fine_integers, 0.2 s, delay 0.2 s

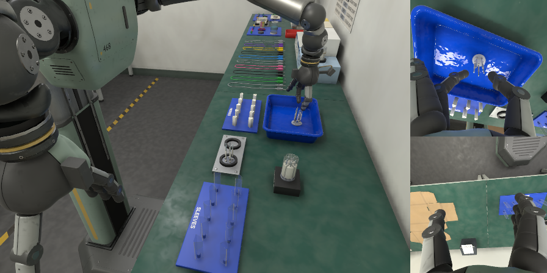R 333 -512 269, 0 0 -100, 0 100 0, 126, tips 0 -75 145, 23 74 147, 0 74 147, -23 74 147. L 687 255 95, 0 0 -100, 25 -97 0, 36, tips 0 27 145, 23 -99 132, 0 -26 146, -23 -99 132. Base. Camera 560 -671 568, -21 79 -58, 97 24 -3
33345,-51172,26932,-10,-31394,-27,12610,0,-7532,14509,2303,7365,14673,0,7365,14673,-2303,7365,14673,68671,25453,9510,-31159,-3920,-3,3567,0,2701,14477,2303,-9929,13210,0,-2636,14618,-2303,-9931,13209,0,0,0

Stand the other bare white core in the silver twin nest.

33349,-51151,26941,-11,-31394,-35,12610,0,-7528,14510,2303,7360,14675,0,7360,14675,-2303,7360,14675,68845,25317,7882,-31157,-3923,2,3594,0,2779,14470,2303,-10329,12812,0,-2685,14613,-2303,-10330,12811,-2,-4,-5
